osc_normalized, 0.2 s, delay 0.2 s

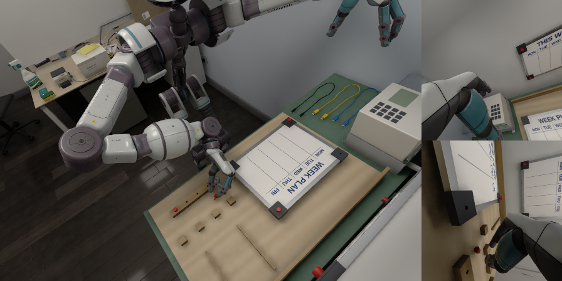R 601 -269 66, 22 -71 -67, 96 30 0, 9, tips 21 37 153, 24 79 155, 9 55 93. L 720 244 520, 0 0 -100, -97 -26 0, 119, tips 22 14 152, 30 -130 154, 6 -130 154. Base. Camera 1022 -424 891, -59 27 -76, 59 79 -18

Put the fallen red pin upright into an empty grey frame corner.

[-0.003, -0.001, -0.071, 0.000, 0.000, 0.000, 0.85, 0.000, 0.000, 0.000, 0.000, 0.000, 0.000, 0.000, 0.000, 0.000, 0.000, 0.000, 0.000, 0.000, 0.000, 0.000, -1.00, 0.000, 0.000, 0.000, 0.000, 0.000, 0.000, 0.000, 0.000, 0.000, 0.000, 0.000, 0.000]
